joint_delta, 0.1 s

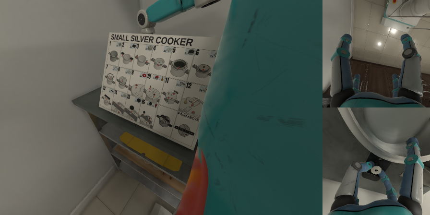R joints 59 70 -72 52 98 -74 -77, 497 -597 93, 0 -1 -100, 35 94 -1, 16, tips 0 -15 123, 83 0 118, 0 15 123, -84 0 118. L joints 63 82 -69 140 -95 80 -48, 300 298 167, 0 0 -100, -50 -87 0, 126, tips 0 73 123, 73 0 123, 0 -73 123, -73 0 123. Torso joints 506. Base. Head -60 38. Camera 120 -75 292, 39 -68 -62, -87 -50 0

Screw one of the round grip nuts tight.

R500500500500500500498485t500504498i499500501m500493497r501500501 B500500500 E501500
